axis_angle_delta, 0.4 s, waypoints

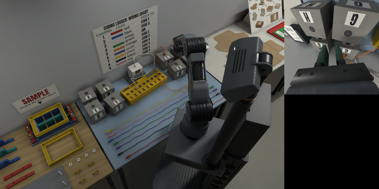R 280 -542 170, 2 -40 -92, 48 81 -34, 21. Base. Camera 79 667 1242, 24 -57 -78, -94 -34 -4

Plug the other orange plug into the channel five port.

position: -8.0 0.5 0.1; rotation: -0.08 0.86 0.50 27.9
base: 0.0 0.0 0.0
